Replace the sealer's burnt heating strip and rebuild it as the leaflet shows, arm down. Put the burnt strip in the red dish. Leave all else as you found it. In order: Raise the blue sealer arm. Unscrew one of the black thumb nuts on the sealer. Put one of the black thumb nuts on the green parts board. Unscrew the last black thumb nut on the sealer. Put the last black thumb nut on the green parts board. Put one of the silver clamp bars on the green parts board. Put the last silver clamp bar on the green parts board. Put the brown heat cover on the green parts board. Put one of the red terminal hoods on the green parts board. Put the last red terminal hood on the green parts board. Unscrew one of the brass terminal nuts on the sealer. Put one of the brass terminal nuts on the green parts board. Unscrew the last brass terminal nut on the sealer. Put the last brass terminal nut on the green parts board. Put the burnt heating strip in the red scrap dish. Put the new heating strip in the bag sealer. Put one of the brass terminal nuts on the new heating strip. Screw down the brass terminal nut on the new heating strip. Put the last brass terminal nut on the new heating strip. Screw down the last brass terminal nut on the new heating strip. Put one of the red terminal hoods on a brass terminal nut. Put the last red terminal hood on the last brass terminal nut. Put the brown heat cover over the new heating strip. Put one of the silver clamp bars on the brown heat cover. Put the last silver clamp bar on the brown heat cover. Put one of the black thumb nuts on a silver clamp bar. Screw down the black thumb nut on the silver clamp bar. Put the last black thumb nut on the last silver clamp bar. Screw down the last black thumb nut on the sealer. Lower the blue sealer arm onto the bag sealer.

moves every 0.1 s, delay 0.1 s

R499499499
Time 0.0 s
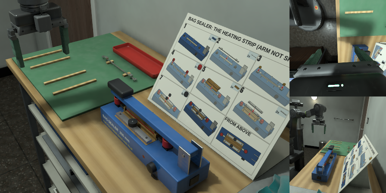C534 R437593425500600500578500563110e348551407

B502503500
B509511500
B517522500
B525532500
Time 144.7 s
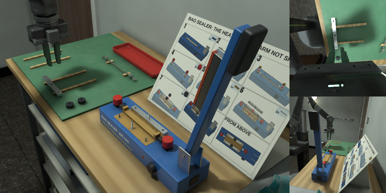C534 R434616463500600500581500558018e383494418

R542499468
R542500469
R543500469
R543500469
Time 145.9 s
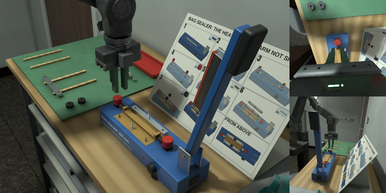C534 R489616423500600500580500559018e414504407

R540502471
R536507473
R523517482500499500500
R509525492
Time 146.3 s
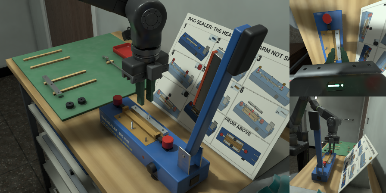C534 R504620412500600501580500560018e425511404

R501524498
R499517500
R499509500
R499502500
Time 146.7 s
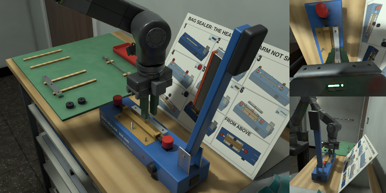C534 R504628412500600500580500560018e429514405

hold
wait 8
R499500499
R499501499499500499500
hold
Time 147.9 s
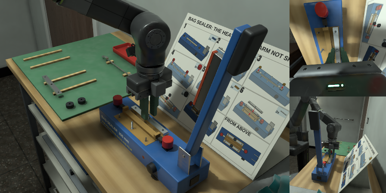C534 R504628412500600500580500560018e429514405

R499501500
R499502499500501500500
R499502499
R499501500
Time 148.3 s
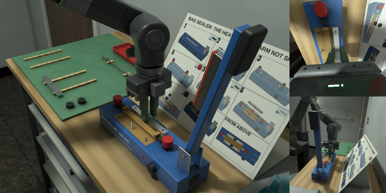C534 R504629411501600499580500560018e429515405

R499501500
R499502500
R499502499
R499502499
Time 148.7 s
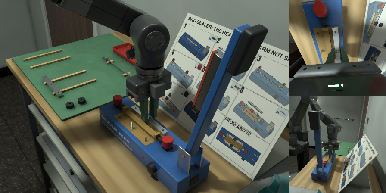C534 R504629412501600499580500560018e429515405

hold
R499503500
hold
hold
hold
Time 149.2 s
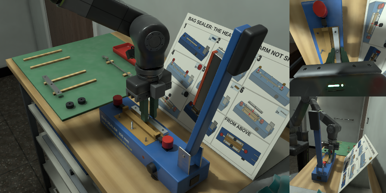C534 R504629412500600499580500560018e430515405

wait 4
R499502499
R499501499
R499500500
R499499500
R499498499
R499498499
hold
hold
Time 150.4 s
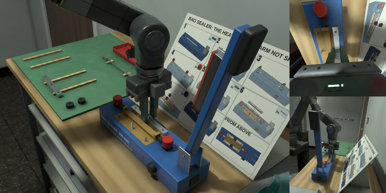C534 R504629412501600500580500560018e429515405

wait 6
R498500499
hold
R499501499
hold
R499501500
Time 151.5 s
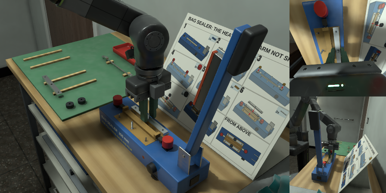C534 R504629411501600499580500559018e429515405

R499502500
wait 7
R499502500500500500497
R499502500500500500509
hold
R500502500501500500497
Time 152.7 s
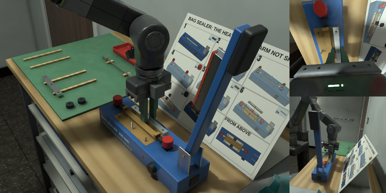C534 R504630411500600499580501559016e430515405

hold
R499500499500500499500
R499500499500500499496
R499500499500500500509
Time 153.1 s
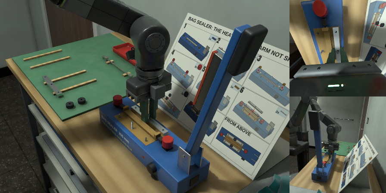C534 R504630412501600499580500560015e430515405

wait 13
R499500500
R499501500
hold
R499502500
hold
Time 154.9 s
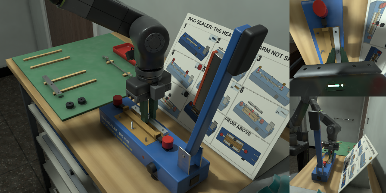C534 R504630411500600499580500559016e430515405

hold
hold
R499500500500500500490
hold
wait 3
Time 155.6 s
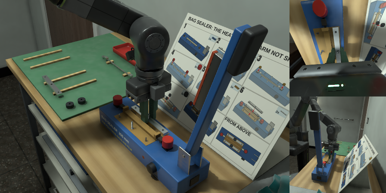C534 R504630411500600499580500559015e430515405

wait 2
R499498500
R499496500
R499494499
R499494499
R500495499
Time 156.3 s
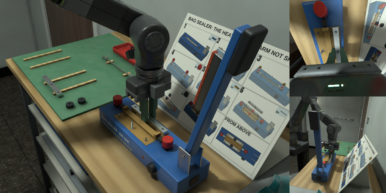C534 R504629412500600499580500560015e429515405

R500495500
R499494500
R499492499
R499491499
